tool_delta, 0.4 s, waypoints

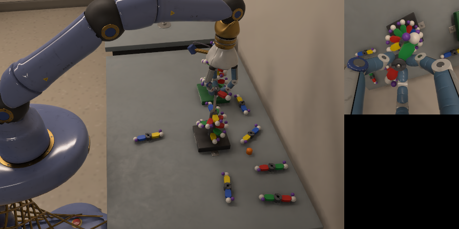R 133 669 815, -7 100 -8, 73 10 67, 19, tips 0 -21 147, 12 9 144, -13 10 145. Base. Camera 1675, 0 69 72, 100 0 0

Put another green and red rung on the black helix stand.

R499501519500500499485t500512495i501494499m498494500 B500500500
